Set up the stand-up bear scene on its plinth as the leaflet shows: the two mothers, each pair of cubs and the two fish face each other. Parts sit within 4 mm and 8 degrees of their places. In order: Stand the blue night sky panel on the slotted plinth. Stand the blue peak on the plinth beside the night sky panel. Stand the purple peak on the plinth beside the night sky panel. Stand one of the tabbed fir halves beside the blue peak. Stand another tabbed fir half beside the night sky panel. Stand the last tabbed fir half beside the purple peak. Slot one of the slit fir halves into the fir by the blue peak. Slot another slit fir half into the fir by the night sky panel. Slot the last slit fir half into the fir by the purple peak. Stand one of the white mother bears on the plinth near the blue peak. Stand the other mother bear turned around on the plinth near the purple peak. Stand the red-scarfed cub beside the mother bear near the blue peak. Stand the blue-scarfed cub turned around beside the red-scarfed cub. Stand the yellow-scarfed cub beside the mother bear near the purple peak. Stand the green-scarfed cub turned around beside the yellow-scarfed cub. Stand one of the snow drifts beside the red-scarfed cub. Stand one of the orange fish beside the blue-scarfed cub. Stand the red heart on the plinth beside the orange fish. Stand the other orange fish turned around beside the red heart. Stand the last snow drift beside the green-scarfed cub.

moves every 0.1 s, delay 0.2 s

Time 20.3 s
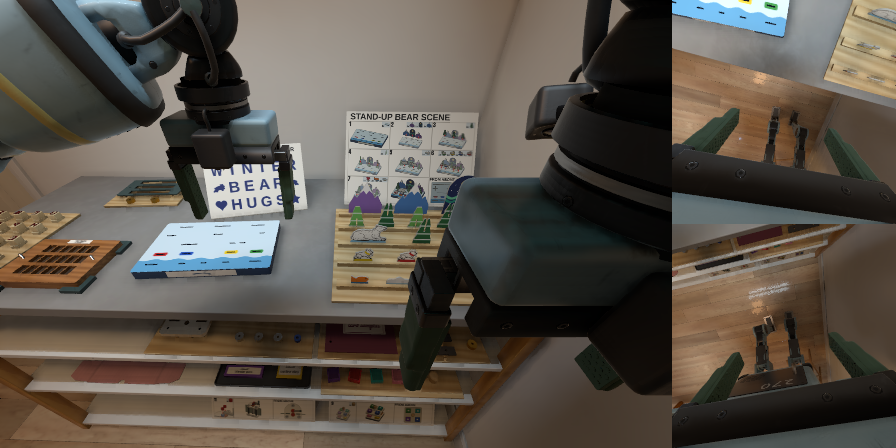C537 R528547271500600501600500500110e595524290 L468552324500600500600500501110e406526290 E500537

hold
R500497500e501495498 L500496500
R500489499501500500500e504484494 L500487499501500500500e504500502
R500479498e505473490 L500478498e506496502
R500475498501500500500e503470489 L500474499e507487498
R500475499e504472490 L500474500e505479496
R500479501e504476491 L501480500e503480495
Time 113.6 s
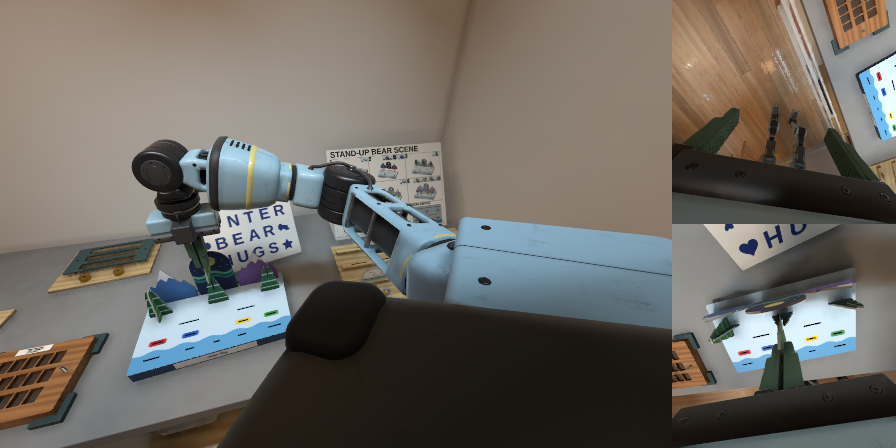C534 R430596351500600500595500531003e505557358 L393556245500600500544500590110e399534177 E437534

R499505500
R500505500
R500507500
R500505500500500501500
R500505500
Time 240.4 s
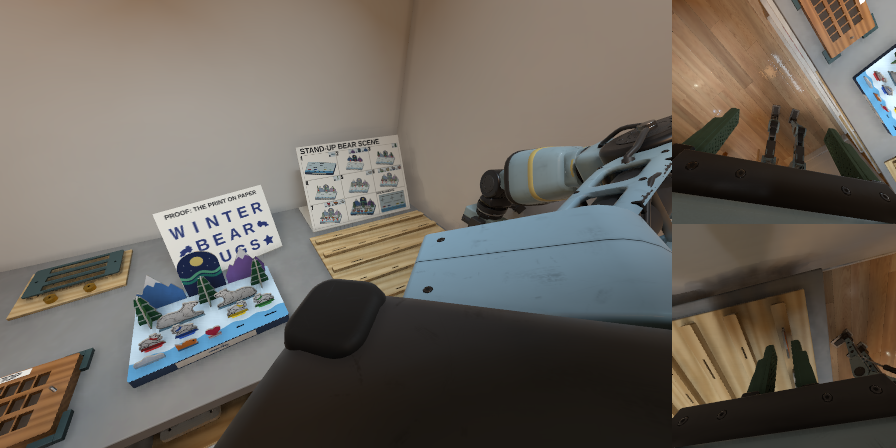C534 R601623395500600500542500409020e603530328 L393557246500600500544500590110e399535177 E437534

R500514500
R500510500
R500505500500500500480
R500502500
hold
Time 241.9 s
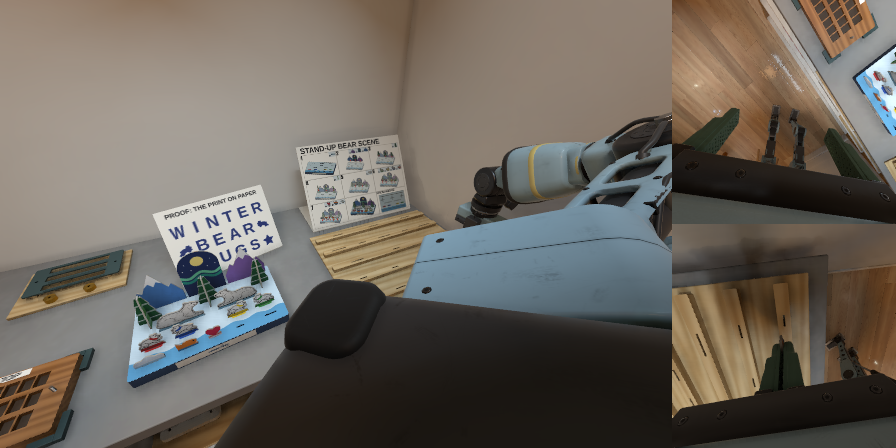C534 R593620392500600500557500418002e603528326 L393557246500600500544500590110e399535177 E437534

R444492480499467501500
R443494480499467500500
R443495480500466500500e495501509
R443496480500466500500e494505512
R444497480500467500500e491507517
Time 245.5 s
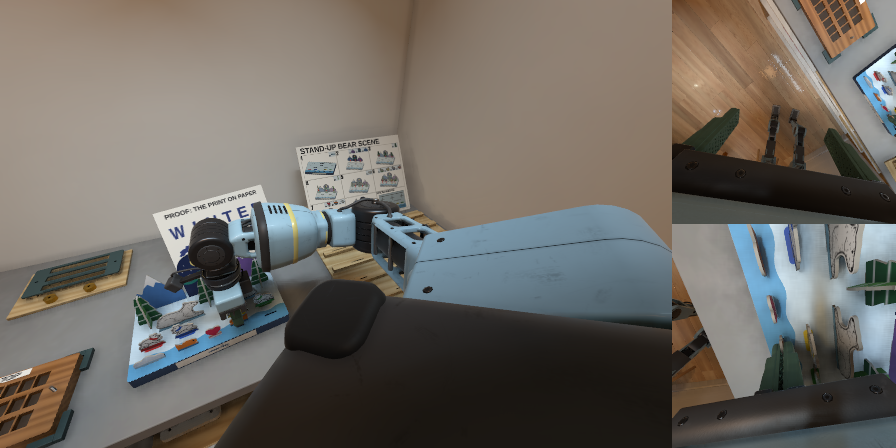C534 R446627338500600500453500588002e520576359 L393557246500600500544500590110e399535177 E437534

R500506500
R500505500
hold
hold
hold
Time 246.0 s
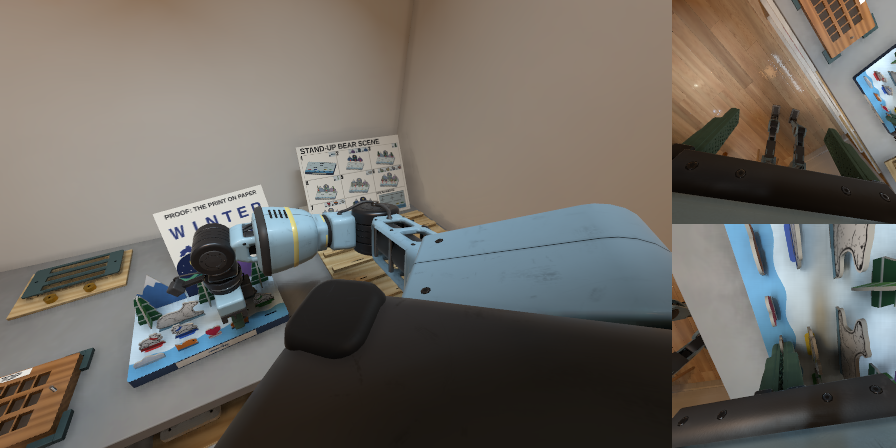C534 R446629338500600500453500588002e520577359 L393557246500600500544500590110e399535177 E437534

hold
R500500500
hold
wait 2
R500500500500500500518
hold
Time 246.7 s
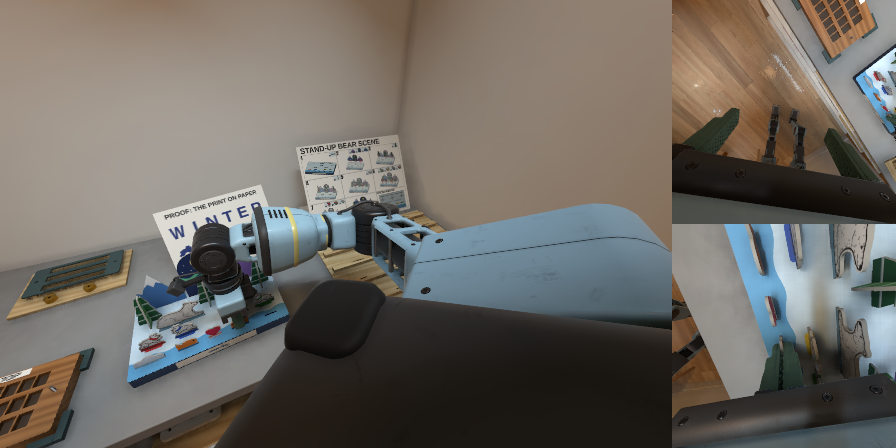C534 R446629338500600500453500588002e520577359 L393557246500600500544500590110e399535177 E437534

hold
hold
R500498500
R500492500
R500484500
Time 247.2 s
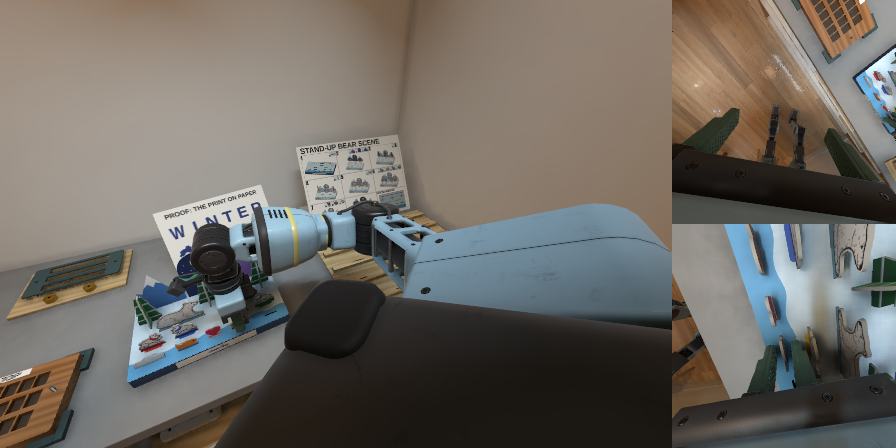C534 R446629338500600500453500588020e520577359 L393557246500600500544500590110e399535177 E437534

R500474500
R507469502
R523472508
R538478513
R546486515500501500500
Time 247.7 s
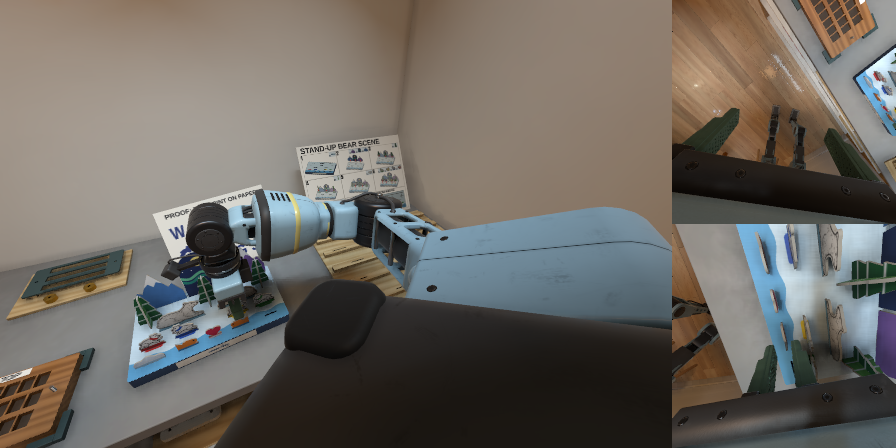C534 R447619339500600500453500588020e521573360 L393557246500600500544500590110e399535177 E437534

R550491516
R550494517
R549496517499501500500
R550497517
R551498517
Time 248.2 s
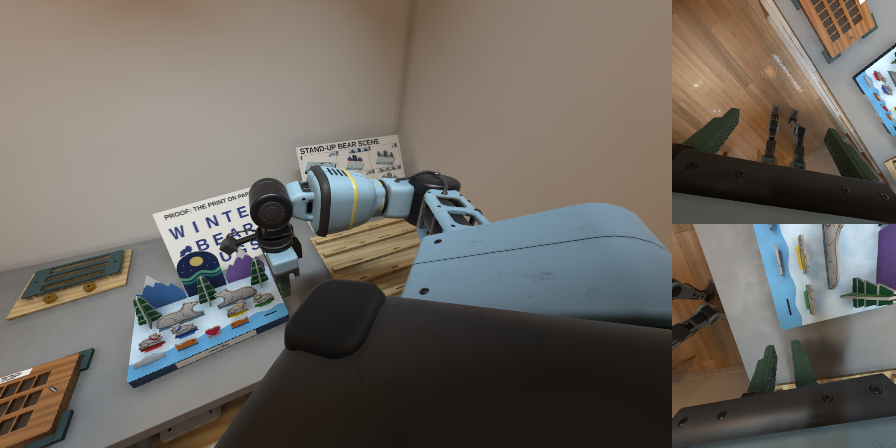C534 R474611348500600501454499589020e547563363 L393557246500600500544500590110e399535177 E437534

R551499517500501500500
R550500517
R550500518e542466473
R550500517500501500500
R550501517
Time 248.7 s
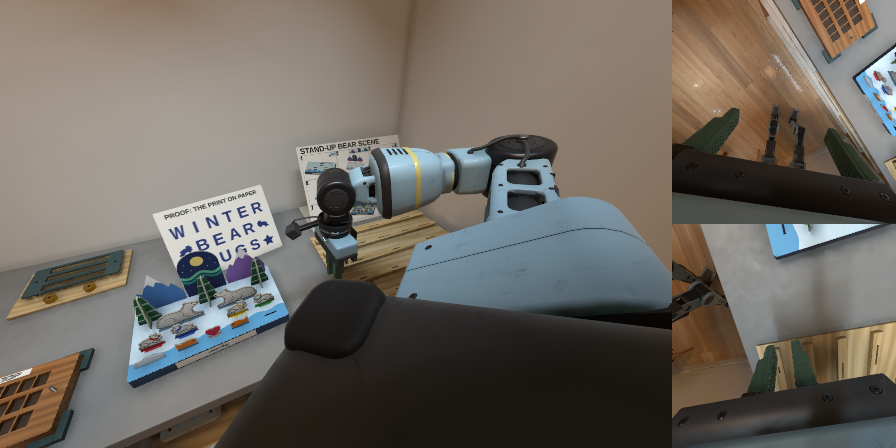C534 R500610357500600500455500589020e576543354 L393557246500600500544500590110e399535177 E437534

R551502517
R550502517500501500500
R550503518e522486471
R550504518
R550504518500501500500
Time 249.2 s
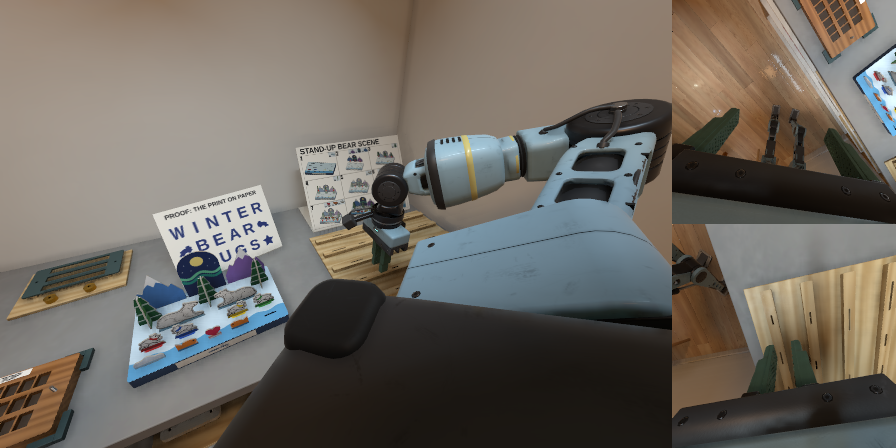C534 R530611367500600500456500590020e594528338 L393557246500600500544500590110e399535177 E437534

R550504518
R550506517
R550507517501501500500
R548508517
R545510516
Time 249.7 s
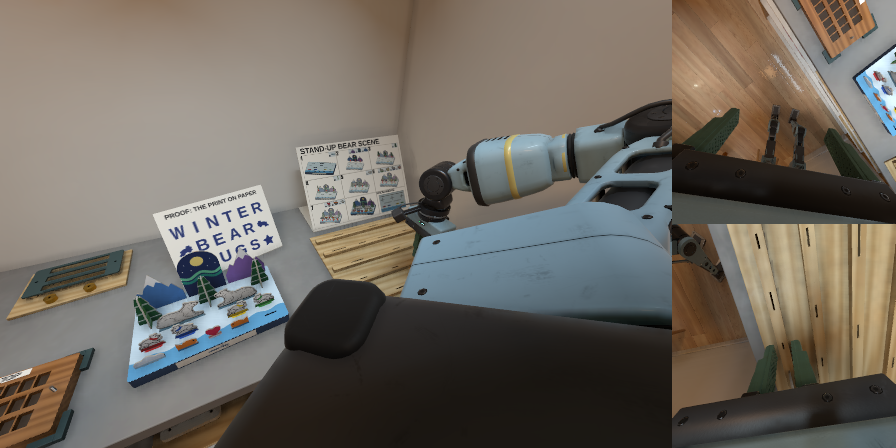C534 R558614377499600500457500590020e602524325 L393557246500600500544500590110e399535177 E437534

R541512514e506510496
R533512511500501499500e505511498
R524513508e502509501
R514514505
R506511503
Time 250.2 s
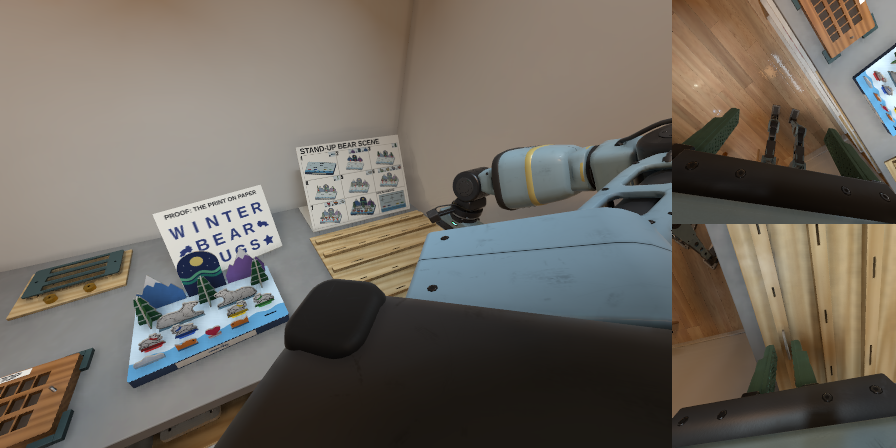C534 R579619385500600500458500591020e606528322 L393557246500600500544500590110e399535177 E437534

R501505501
hold
hold
R500500500
R500503500
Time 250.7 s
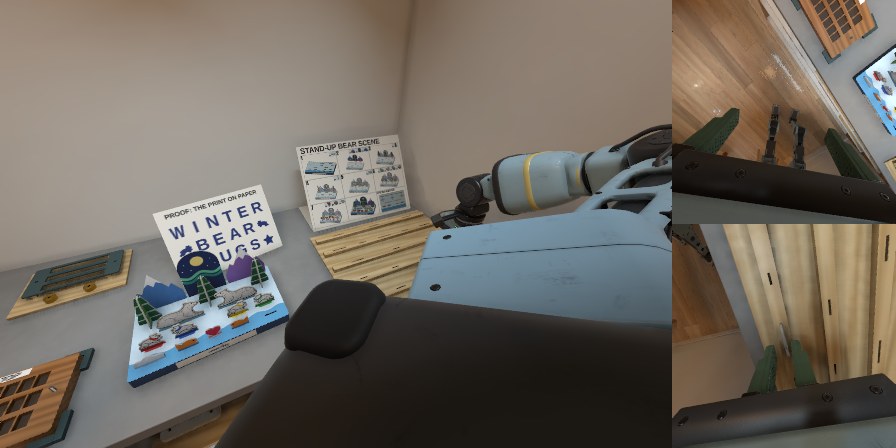C534 R582623385500600500458500591020e606530323 L393557246500600500544500590110e399535177 E437534

R500510501
R499514502
R499513502
R500510501
R501506500
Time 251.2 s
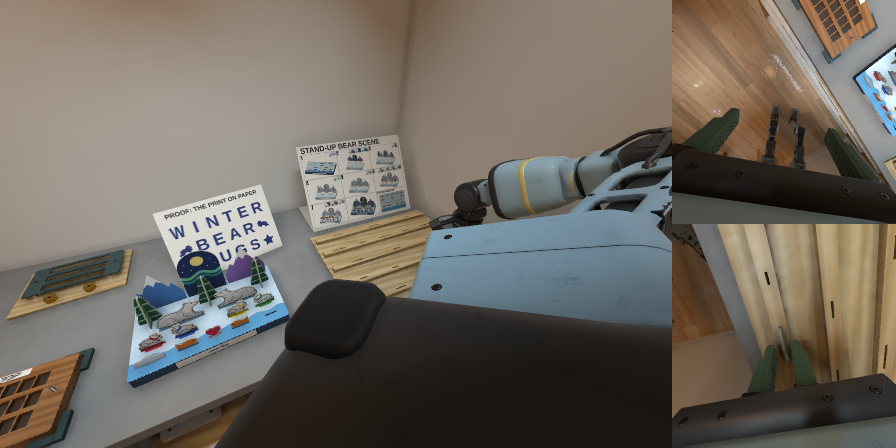C534 R582627386500600500458500591020e605531324 L393557246500600500544500590110e399535177 E437534

R500504499
hold
R500500500
R500499500501500500480
hold
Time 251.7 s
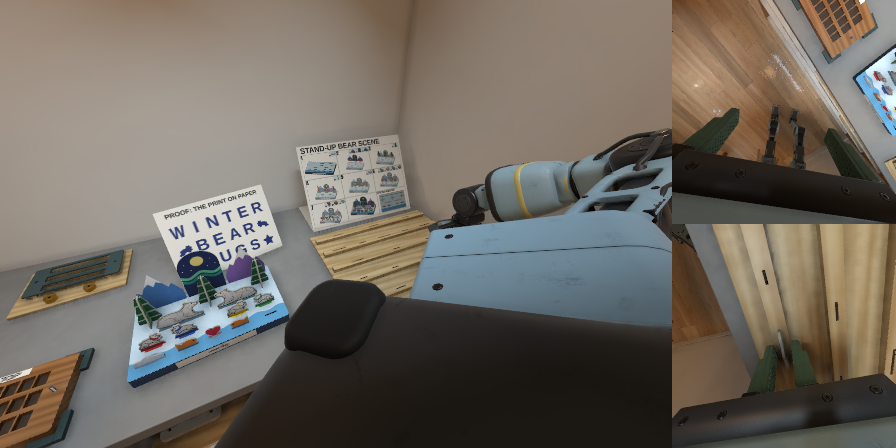C534 R582630386500600500458500591020e605532326 L393557246500600500544500590110e399535177 E437534

R500500500
hold
hold
R500494501
R500486500
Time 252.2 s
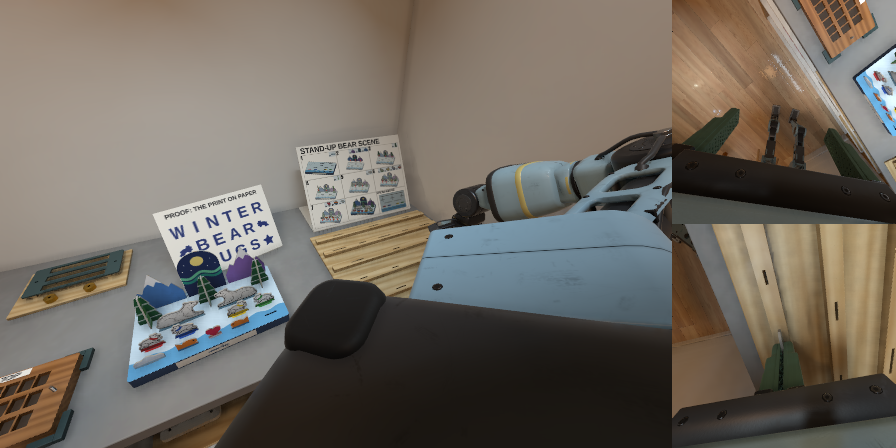C534 R582630386500600501458499591002e605532325 L393557246500600500544500590110e399535177 E437534

R494479498
R486476495
R472478491
R460483487499499500500
R452488485
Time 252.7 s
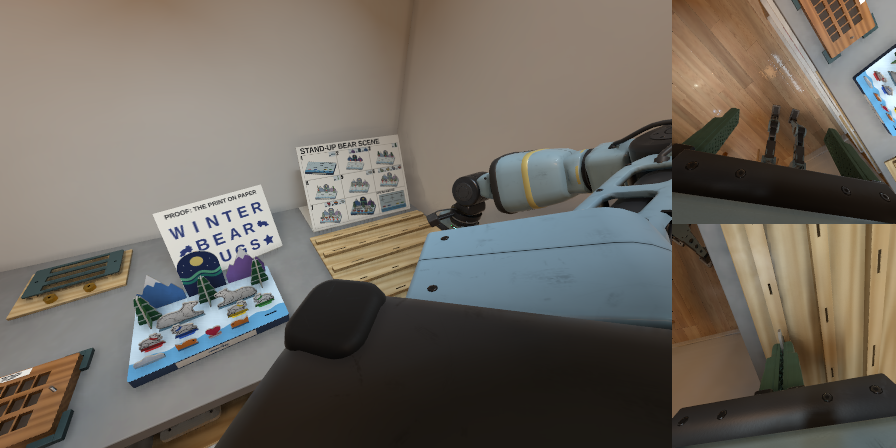C534 R579622385500600501458499591002e605528323 L393557246500600500544500590110e399535177 E437534

R449491484e493498510
R449493483499499501500
R450494484
R449495484500499500500
R449497484500499500500
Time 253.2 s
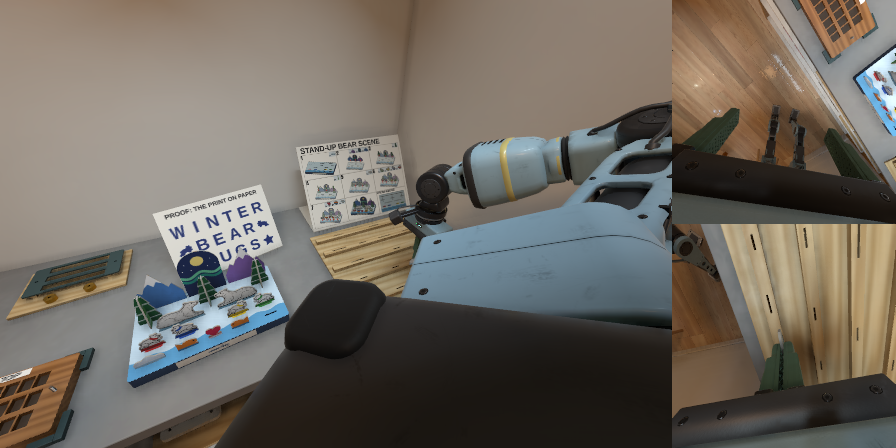C534 R551615376500600500457500590002e602525327 L393557246500600500544500590110e399535177 E437534

R449498483
R449498483500499500500e481518527
R449499484
R449499484500499500500
R449500483499499500500
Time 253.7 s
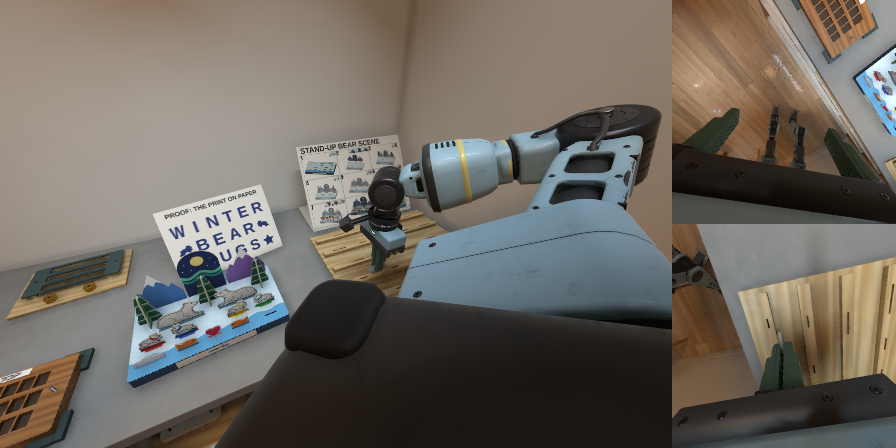C534 R526613367500600501455499590002e592530340 L393557246500600500544500590110e399535177 E437534

R449502484
R449503484500499500500
R449503484
R449504484500499501500
R449505484500499501500
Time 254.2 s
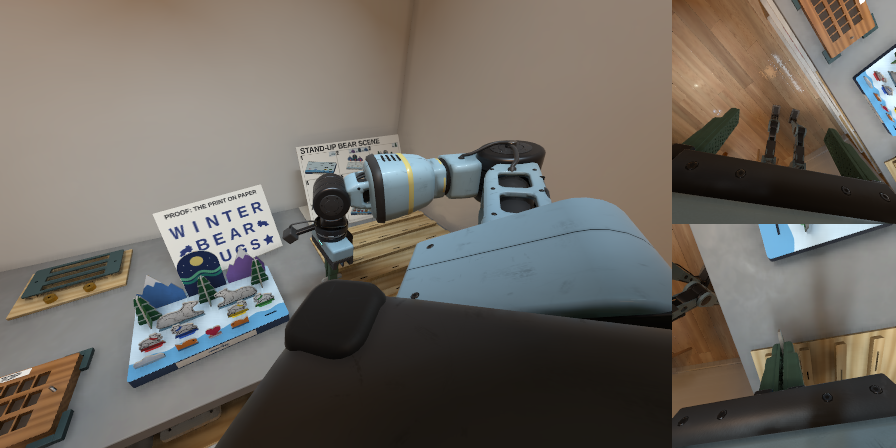C534 R495614357500600500454500589002e574545356 L393556246500600500544500590110e399535177 E437534

R451507484500499500500e449530511
R455509486
R462511488501499500500
R471514490
R482514494
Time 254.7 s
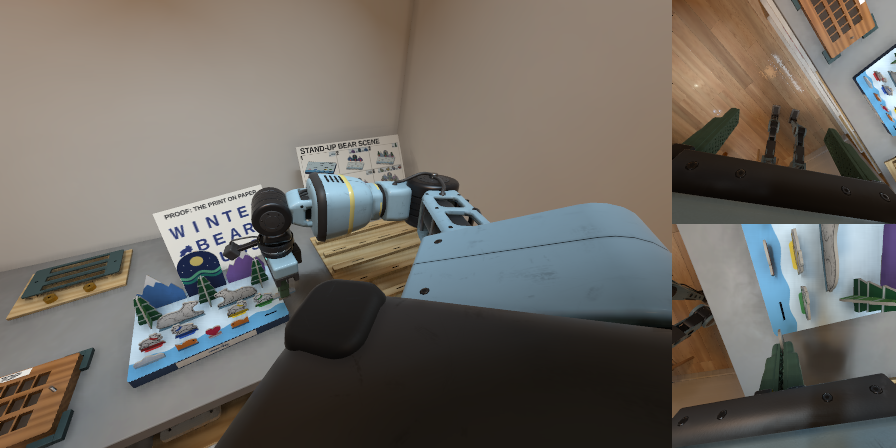C534 R469618349500600500453500588002e547563363 L393557246500600500544500590110e399535177 E437534

R492514498
R498510500
hold
hold
hold
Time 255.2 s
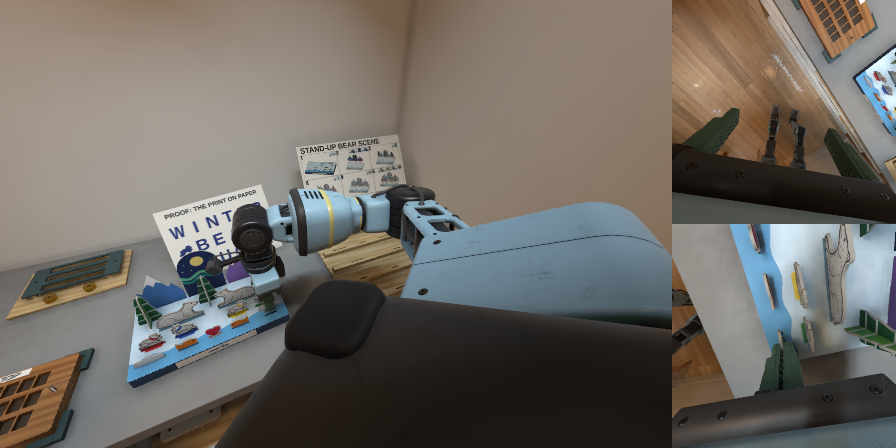C534 R462624347500600501453499588002e537569363 L393557246500600500544500590110e399535177 E437534

R500501500499499500500
R500503500
R500505500
R500506500
R500506500
R500505500
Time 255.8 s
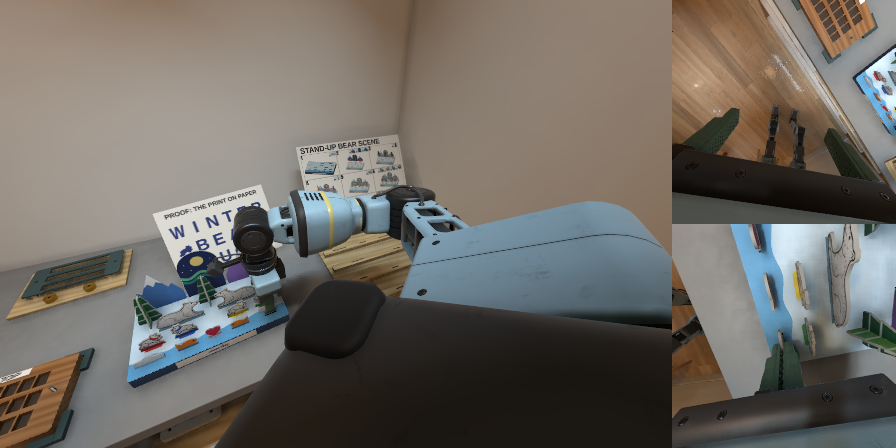C534 R462626347500600500452500588002e538570363 L393557246500600500544500590110e399535177 E437534

R500505500
R500506500
R500506500
R500504500
R500502500
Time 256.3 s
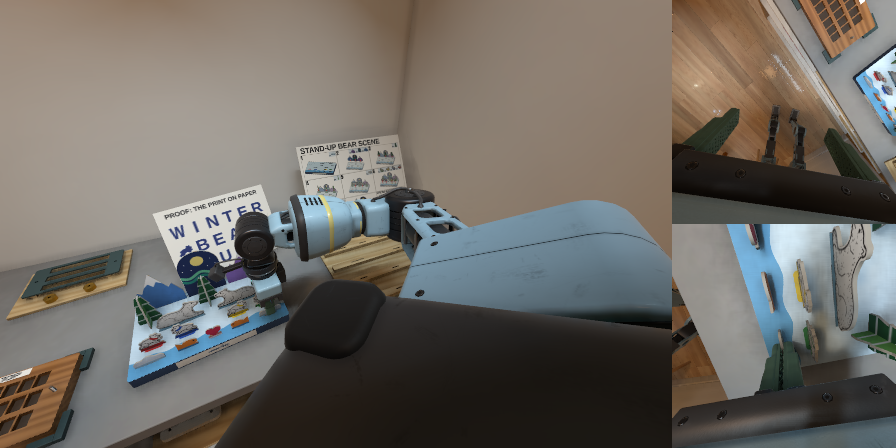C534 R462628347500600500452500588002e538571362 L393557246500600500544500590110e399535177 E437534

hold
hold
R500500500
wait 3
R500500500500500500518
hold
hold
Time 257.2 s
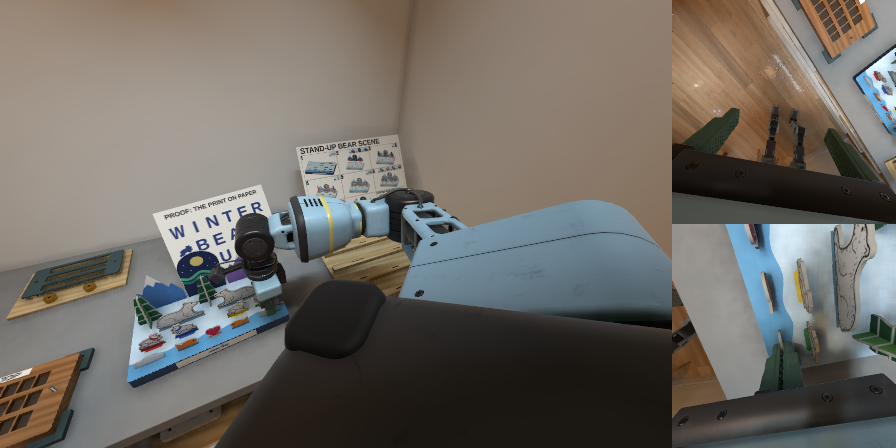C534 R462629347500600500452500588003e537571362 L393557246500600500544500590110e399535177 E437534

hold
R500498500
R500492500
R500483500
R500474500
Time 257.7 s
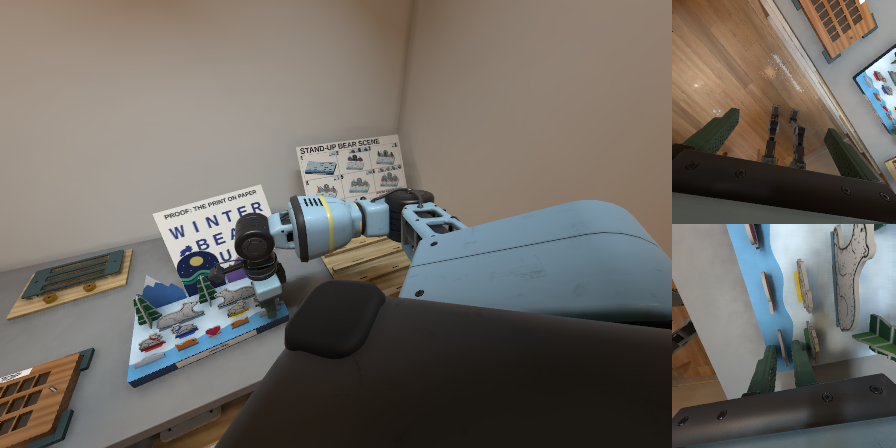C534 R462628347500600500452500588020e537571362 L393557246500600500544500590110e399535177 E437534

R499466499500500500540
R499459494499500500540
R497455489499500500540
R495458483500499499540
R494464480500499499540
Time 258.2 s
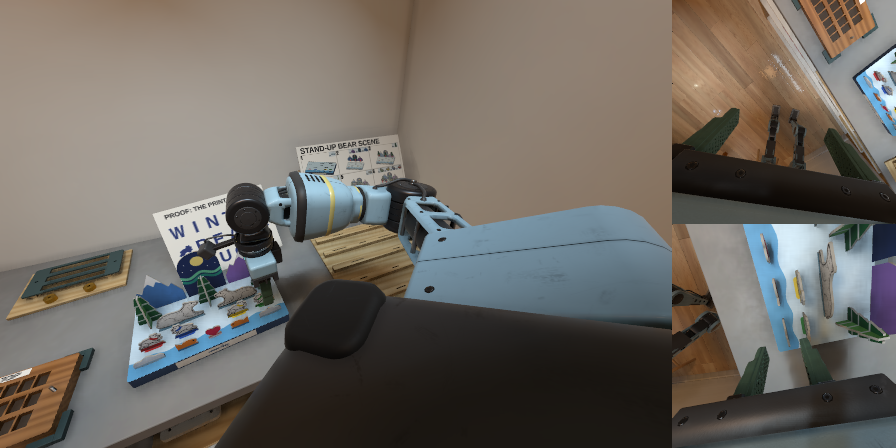C534 R461610345499600499452500588048e537567363 L393557246500600500544500590110e399535177 E437534

R495470482500500500540e484487501
R497475487e488483501
R498480492e492486501
R499487495e494490500
Re498495500
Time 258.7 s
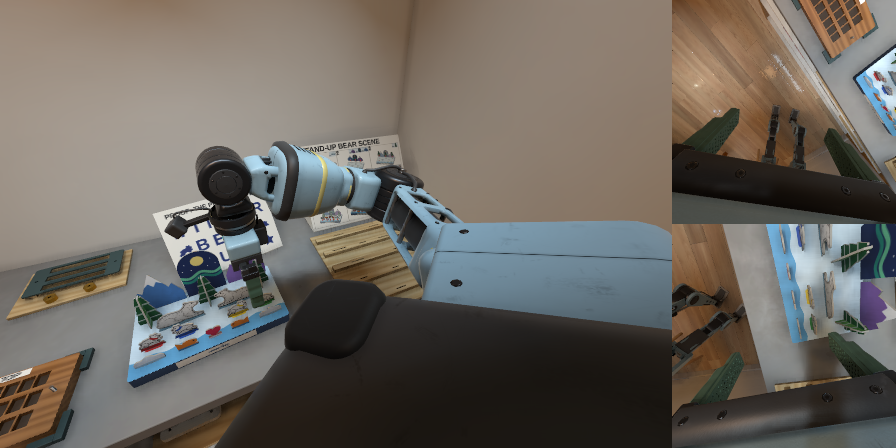C534 R459593337500600500452500587110e528561364 L393557246500600500544500590110e399535177 E437534

hold
R500500500
hold
hold
hold
hold
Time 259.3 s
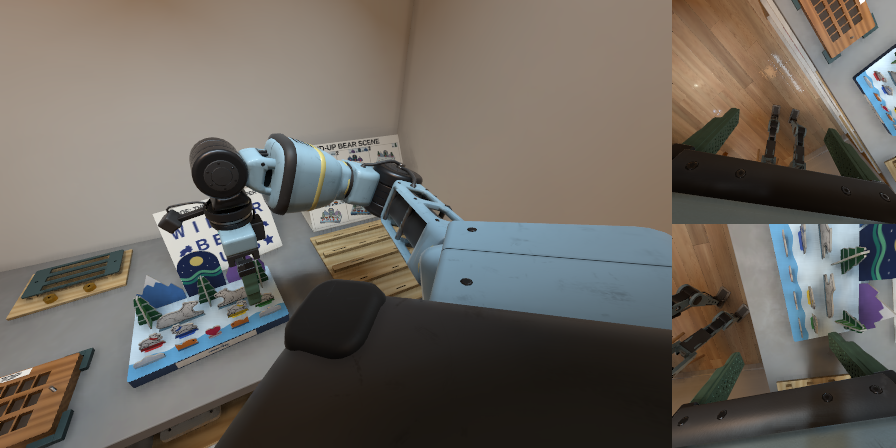C534 R459590336500600500452500587110e527558364 L393557246500600500544500590110e399535177 E437534

hold
hold
hold
hold
hold
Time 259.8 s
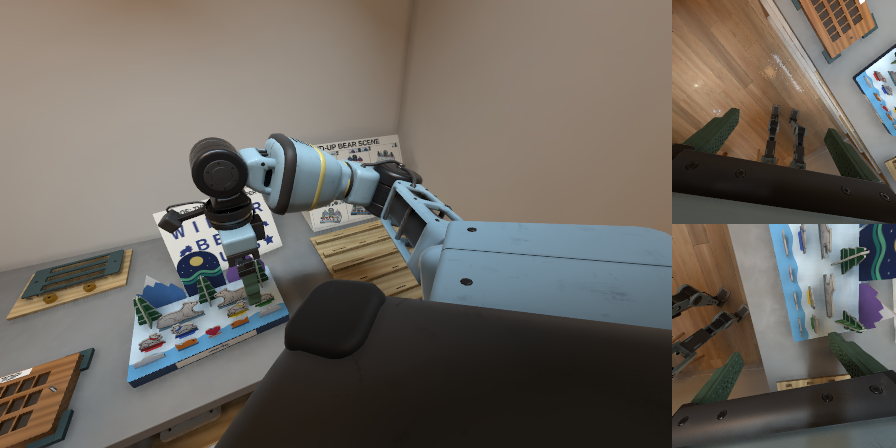C534 R459590336500600500452500587110e527558364 L393557246500600500544500590110e399535177 E437534

hold
hold
hold
hold
hold
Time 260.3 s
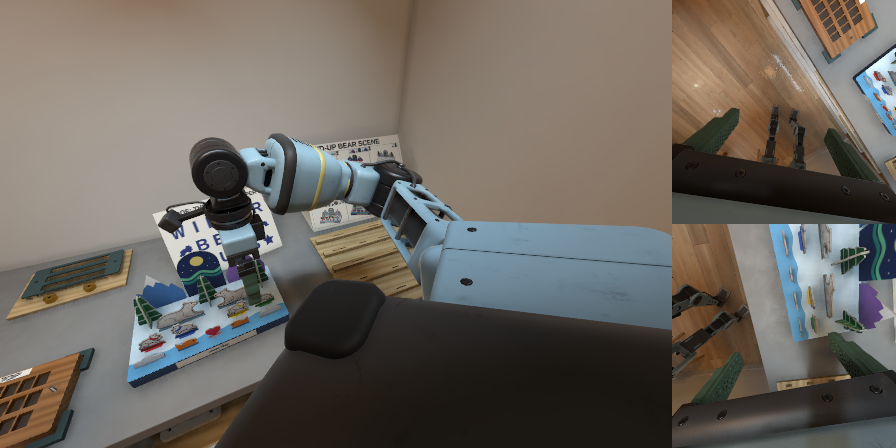C534 R459590336500600500452500587110e527558364 L393557246500600500544500590110e399535177 E437534

done
